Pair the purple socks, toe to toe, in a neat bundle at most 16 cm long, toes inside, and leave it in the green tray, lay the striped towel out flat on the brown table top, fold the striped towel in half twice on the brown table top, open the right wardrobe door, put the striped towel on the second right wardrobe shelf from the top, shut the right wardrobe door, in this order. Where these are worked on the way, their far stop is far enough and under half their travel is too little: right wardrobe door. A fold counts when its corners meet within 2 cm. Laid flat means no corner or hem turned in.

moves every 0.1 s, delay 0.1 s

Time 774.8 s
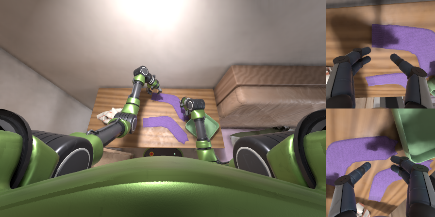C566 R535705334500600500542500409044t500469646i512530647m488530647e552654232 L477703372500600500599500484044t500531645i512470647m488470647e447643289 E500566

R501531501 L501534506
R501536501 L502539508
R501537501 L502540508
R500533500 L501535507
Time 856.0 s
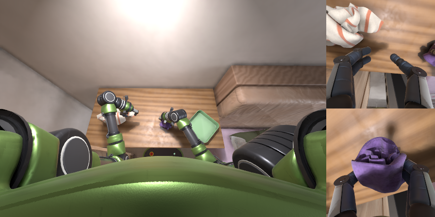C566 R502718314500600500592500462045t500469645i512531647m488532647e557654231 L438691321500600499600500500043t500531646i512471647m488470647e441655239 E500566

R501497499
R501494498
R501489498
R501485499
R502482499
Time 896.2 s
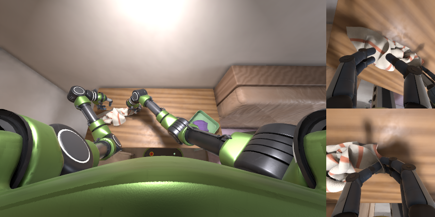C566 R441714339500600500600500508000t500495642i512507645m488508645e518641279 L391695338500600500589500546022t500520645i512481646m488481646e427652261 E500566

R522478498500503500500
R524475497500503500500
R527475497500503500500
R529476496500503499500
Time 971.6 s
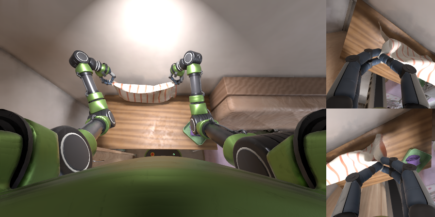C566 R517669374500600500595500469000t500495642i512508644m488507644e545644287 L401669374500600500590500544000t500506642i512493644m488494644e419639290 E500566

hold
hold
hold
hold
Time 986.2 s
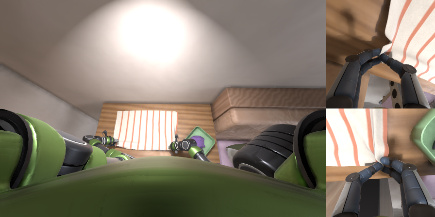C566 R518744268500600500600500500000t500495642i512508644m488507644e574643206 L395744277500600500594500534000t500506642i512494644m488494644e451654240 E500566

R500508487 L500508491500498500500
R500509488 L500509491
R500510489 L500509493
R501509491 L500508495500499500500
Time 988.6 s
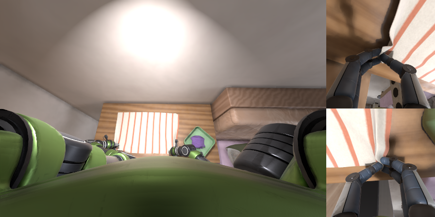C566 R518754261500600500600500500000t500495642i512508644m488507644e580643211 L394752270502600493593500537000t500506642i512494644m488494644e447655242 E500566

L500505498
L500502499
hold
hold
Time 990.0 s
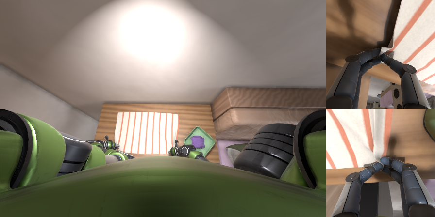C566 R518755261500600500600500500000t500495642i512508644m488507644e579644211 L394756269503600492593500537000t500506642i512494644m488494644e445655243 E500566

R502501499t500497501i500501501m500501500 L499499499t500502501i500498501m500498501
R503501499t500489503i500507502m500508502 L498499498t500510503i500492502m500491502
R504501499t500488504i500508502m500509502 L497499498t500512504i500490502m500489503
R504501500t500486503i500510502m500511502 L497500498t500512503i500489502m500489502
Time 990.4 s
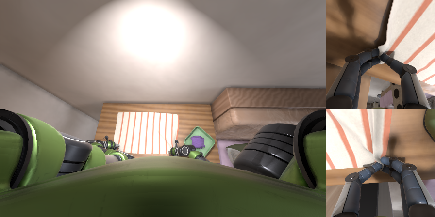C566 R519756261500600500600500500000t500492643i512509645m488509645e579644211 L394756269503600492593500537000t500508643i512491645m488492644e445655243 E500566

R504501500t500493501i500506501m500506501 L496501498t500506501i500494501m500494501
R504501500t500495500i500506500m500505500 Lt500505500i500495500m500495500
R504501500t500497500m500503500 L496501499i500496500m500496500
R504501500t500496500i500505500m500504500 L496501499t500504500i500496500m500496500
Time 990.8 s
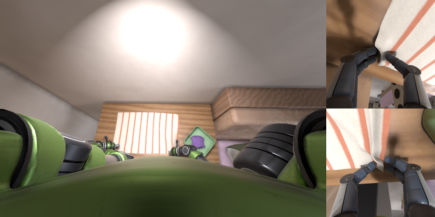C566 R520756261500600500600500500021t500480646i512518647m488518647e578644209 L393756268503600492593500537021t500520646i512482647m488482646e444655243 E500566

R504501499m500504500 L496501498t500504500i500496500m500496500
R504501499t500496500i500504500m500505500 L497501498t500504500i500495500m500496500
R504501500i500503500 L497501498t500504500i500494500m500496500
R504502500t500495500i500505500m500505500 L497501498t500504500i500492500m500496500
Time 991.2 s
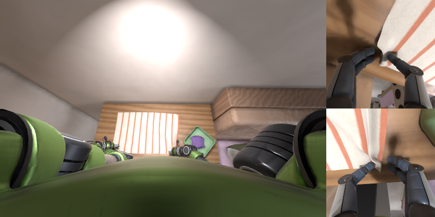C566 R521756261500600500600500500029t500476646i512523647m488523647e576643208 L391756268503600492593500537029t500524646i512479646m488477646e443655244 E500566

R504502500 L496501498t500504500i500491501m500496500
R504502500t500494500i500505500m500505500 Lt500505500i500490501m500495500
R504501500t500494500m500505500 L497501499t500505500i500490501
R504501500t500492500i500505500m500508500 L497501499t500505500i500489501m500496500
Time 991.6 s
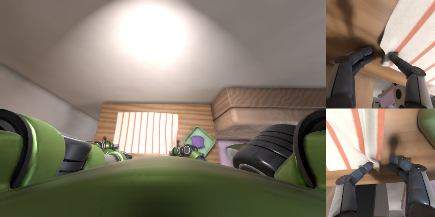C566 R522757261500600500600500500038t500472645i512528647m488526647e574643207 L390756268503600492593500537039t500529646i512473646m488472647e442655244 E500566

R504500500t500492500i500503500m500508500 L496501498t500503500i500490501m500497500
Rm500507500 Lt500501500i500491501
Rm500504500
Ri500501500m500499500
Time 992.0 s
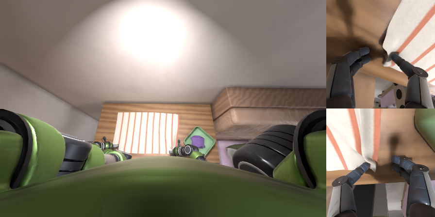C566 R523757261500600500600500500051t500464645i512531647m488534646e572643205 L389756267503600492593500537049t500533646i512466646m488469647e441655244 E500566

Rt500499500i500502500 Li500495501
Rt500500501m500497500
Rt500501501 Li500496502
Rt500502500 L500501500499499500500i500497502
R499500499499500496500t500502500i500499500 L500500500499499504500
R499500499499500492500t500502500 L501499500498498508500i500497501
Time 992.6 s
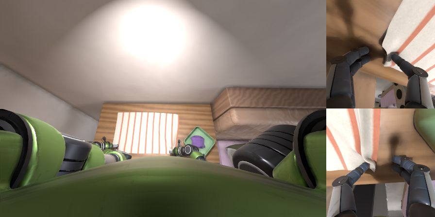C566 R523757261500600500600500500051t500464646i512533647m488532646e572643205 L389756267503600492593500537049t500533646i512466646m488468647e441655244 E500566

R498499500500500489500t500502500 L502499499498498511500i500498501
R499499500500500488500 L503499499497497512500i500502500
R499501500500500491500t500502500 L503501499498498509500i500504499
L502502500
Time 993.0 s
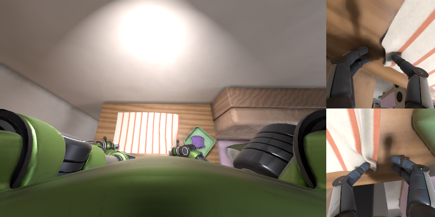C566 R523756261509600500600491500049t500465645i512532647m488532646e579644211 L389756267494599490592510539050t500534645i512464648m488468647e447655242 E500566

R498503500t500503500 L502503502
R495503501t500503501 L504503504
R493502502 L506502506i500501500
R491502502 L507502507
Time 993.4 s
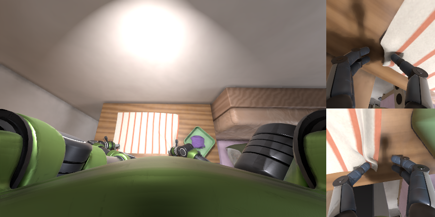C566 R522756261512599500599488500047t500468645i512532647m488532646e581644215 L390756267490599489591514539046t500531645i512467647m488468647e449654241 E500566

R491502503t500498501 L508502508t500504501
R490503503t500495501 L508503508500500501500
R490503503t500493501 L509503508t500506501
R489502503t500492501 L509503508
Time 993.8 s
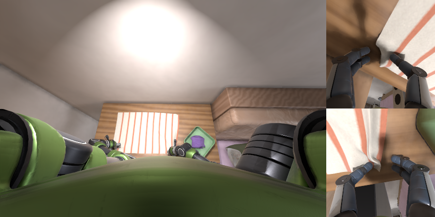C566 R520756262513599499599487500042t500473645i512532647m488532646e582645218 L392756270489599489591514539044t500529645i512468647m488468647e450654240 E500566

R489502503t500490501 L509503508t500508502
R489502503t500489502 L508503508
R489503503t500490502 L509503508t500509502
R490503503t500490502 L509504507t500510502
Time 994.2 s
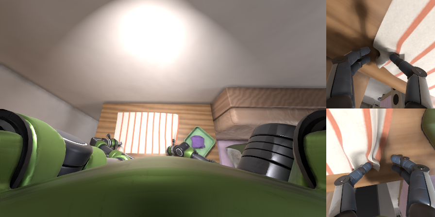C566 R516756263513599500599487500044t500470645i512532647m488532646e581646221 L394756272489599489591515539044t500529645i512468647m488468647e451654240 E500566

R492503502t500490501 L507504505
Rt500489501 Lt500511502
Rt500489501
Rt500489501 L502504501t500512501
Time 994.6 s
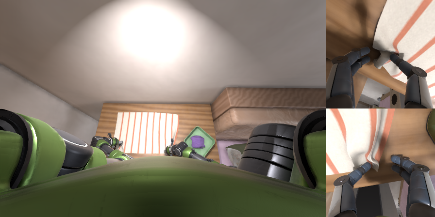C566 R514756263513599500599487500046t500468645i512532647m488532646e581647223 L396755274489599489591514539045t500530645i512468647m488468647e451654239 E500566

Lt500513501
Rt500490502
Lt500512501
hold
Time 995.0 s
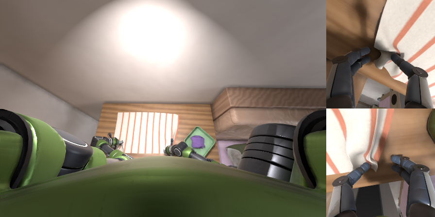C566 R513756263513599500599487500048t500466645i512532647m488532646e581647224 L396755274489599489591514540047t500532645i512468647m488468647e451654239 E500566

R500503501t500489501i500502500m500502500
R500499501 L502501499t500511502
R501494501t500487501i500504500m500503500 L502497499
R501488500t500489500m500503500 L502494499
R500484501t500490499i500506500m500506500 L501492499t500506501
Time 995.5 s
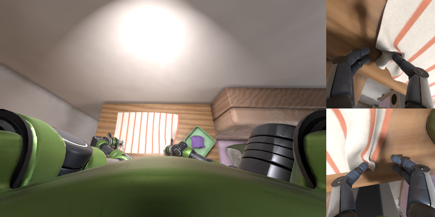C566 R514755263513599500599487500057t500459646i512533647m488534646e581647223 L396755274489599489591514540052t500537646i512468647m488468647e452654238 E500566

R493486505501504503500t500497499i500507500m500507500 L498492498498503501500t500499500
R486490511501507506500t500500499i500509500m500508500 L495494496496507501500t500492499
R481495516502511510500t500501500i500509500m500509500 L492496494495510501500t500491498
R478496520502512511500 L490498493494512500500
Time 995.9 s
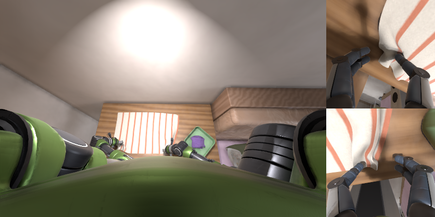C566 R512751264511599499599489497071t500452645i512540647m488541646e582646222 L396753273488599488592515537055t500540647i512468647m488468647e453654238 E500566

R477497521502512512500t500494500i500509500m500510500 L490499492494513500500t500496499
R477498521502513512500t500498500i500504500m500504500 L490499491494513500500
R478498520503513512500t500490500i500510500m500510500 L490499491494513501500
R481498518503513512500t500492500i500508500m500508500 L491499491494512501500
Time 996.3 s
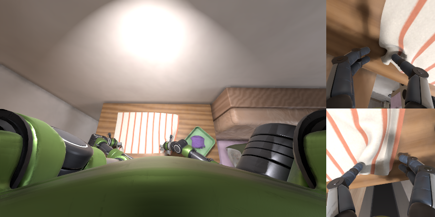C566 R505750270499600501599501484083t500449645i512550647m488550647e579647221 L393752271486598483596518523048t500533645i512468647m488468647e451654239 E500566

R486502513502509509500 L494501492495509501500
R492507508 L497503495
R496508504501502503500 L499504497
Ri500501500
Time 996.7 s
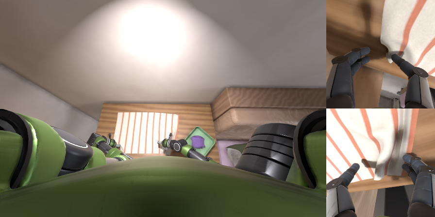C566 R500750275489599503596512473098t500442646i512557647m488557647e577648222 L391752268483597480597519512048t500533645i512468647m488468647e449654239 E500566

hold
hold
hold
hold
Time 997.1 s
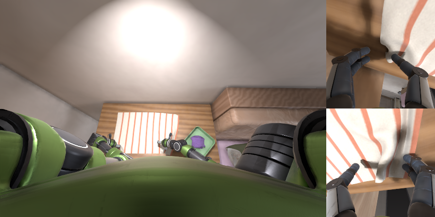C566 R499752276487599504595513473099t500441645i512558647m488558647e576649222 L391753268483596479597520511048t500533645i512468647m488468647e448654240 E500566

R499501489 L494500495
R497503480500500501500 L489500491501500500500
R497505480 L488502491
R498507487 L493504494
hold
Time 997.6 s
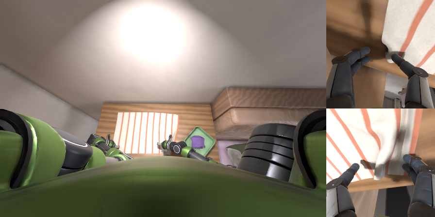C566 R499752272487599504595514473099t500441645i512558647m488558647e579648224 L388753266483597480597519511048t500533645i512468647m488468647e448654241 E500566

R500503498
hold
L500500500
L500500500
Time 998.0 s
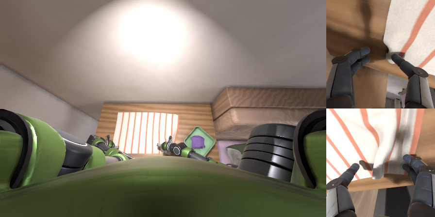C566 R498754270486599504595514473099t500441645i512558647m488558647e579648225 L387754266483597480597519511048t500533645i512468647m488468647e447655241 E500566

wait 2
R500501500
L500501499
R499502500
R500502499 L499502499
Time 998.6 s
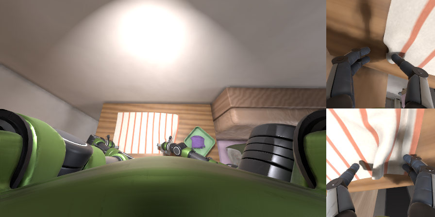C566 R498754270486599504595514473099t500441645i512558647m488558647e579648225 L387754266483597480597519511048t500533645i512468647m488468647e447655241 E500566

R503502499500499500500 L498502499
R507502498500497500500 L496502498
R510502498500495500500 L495502497
R511502497500495500500 L493501497
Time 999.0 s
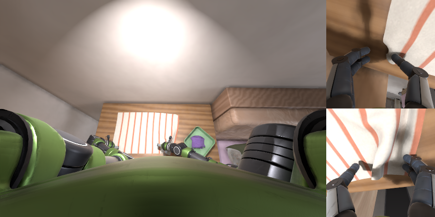C566 R499755270486599504595514473099t500441645i512557647m488558647e579648225 L387755265483597480597519511048t500533645i512468647m488468647e446655241 E500566

R511502497500494500500 L493500497
R511502497500494500500i500502500m500501500 L493500497
R512502497500494501500 L493500497t500500501
R512502497500494501500 L494499497
